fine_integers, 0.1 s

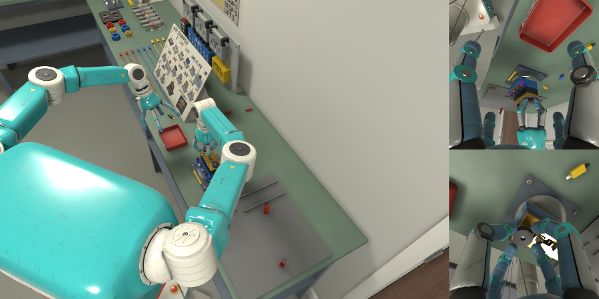R 551 -68 112, 0 0 -100, -81 -59 0, 30, tips 0 -21 124, 22 0 123, 0 23 123, -22 0 123. L 567 137 168, -8 -44 -90, 81 49 -32, 126, tips 0 73 123, 73 0 123, 0 -73 123, -73 0 123. Base. Camera -145 -409 1057, 59 22 -77, 39 -92 3
55134,-6830,11196,-27944,14289,-48,3028,0,-2106,12363,2216,0,12306,0,2262,12308,-2217,0,12306,56698,13673,16775,13687,25982,-6574,12610,0,7271,12312,7279,0,12309,0,-7279,12309,-7278,0,12309,0,0,0

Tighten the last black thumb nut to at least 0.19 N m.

55098,-6831,11038,-26380,17022,-40,2389,0,-2006,12263,1716,0,12306,0,1762,12308,-1717,0,12306,56707,13681,16769,13685,25982,-6575,12610,0,7273,12311,7281,0,12308,0,-7281,12308,-7280,0,12308,1,-9,3
